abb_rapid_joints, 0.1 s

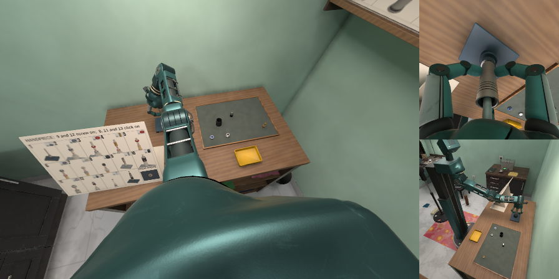R joints 5 63 38 41 -99 96, 669 23 904, 0 0 -100, -6 -100 0, 24, tips 0 -22 136, 16 9 137, -17 10 136. Torso joints 614. Base. Camera 99 -25 1493, 48 -19 -86, -36 -93 0
MoveAbsJ [4.7,62.9,37.5,40.7,-98.9,95.6], vmax, fine, tool0;
g_MoveTo 24.1;
Set_thumb [0.0,-22.4,136.3];
Set_index [16.4,9.5,136.6];
Set_middle [-17.0,9.8,136.1];
Set_torso [613.7];
Set_base [0.0,0.0,0.0];

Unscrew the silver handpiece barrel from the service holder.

MoveAbsJ [4.7,61.0,41.6,40.5,-97.9,100.2], vmax, fine, tool0;
g_MoveTo 27.1;
Set_thumb [0.0,-24.3,135.8];
Set_index [16.8,9.6,136.2];
Set_middle [-18.1,10.6,135.8];
Set_base [0.0,0.1,0.0];
